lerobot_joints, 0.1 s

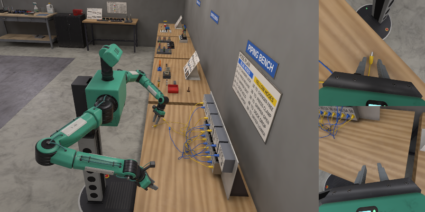R joints 86 117 -102 121 103 -41 -32, 380 -552 219, 55 27 -79, 43 -90 0, 33. L joints 42 66 -71 117 84 -78 -98, 368 294 51, -31 -22 -93, -58 81 0, 33. Torso joints 732. Base. Camera 387 -1402 1184, 1 87 -50, 100 1 3
{"right_j1.pos": 85.7, "right_j2.pos": 117.1, "right_j3.pos": -102.1, "right_j4.pos": 120.9, "right_j5.pos": 103.1, "right_j6.pos": -40.9, "right_j7.pos": -31.9, "right_grip.pos": 30, "left_j1.pos": 42.1, "left_j2.pos": 66.2, "left_j3.pos": -71.3, "left_j4.pos": 117.2, "left_j5.pos": 84.3, "left_j6.pos": -78.2, "left_j7.pos": -98.3, "left_grip.pos": 30, "t1.pos": 732.3, "forward.pos": 0.0, "left.pos": 0.0, "turn_left.pos": 0.0}

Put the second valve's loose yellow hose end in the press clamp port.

{"right_j1.pos": 85.7, "right_j2.pos": 117.1, "right_j3.pos": -102.2, "right_j4.pos": 120.9, "right_j5.pos": 103.1, "right_j6.pos": -40.9, "right_j7.pos": -32.0, "right_grip.pos": 30, "left_j1.pos": 40.6, "left_j2.pos": 65.1, "left_j3.pos": -72.0, "left_j4.pos": 115.1, "left_j5.pos": 82.4, "left_j6.pos": -76.1, "left_j7.pos": -99.0, "left_grip.pos": 30, "t1.pos": 732.4, "forward.pos": 0.1, "left.pos": 0.0, "turn_left.pos": 0.0}
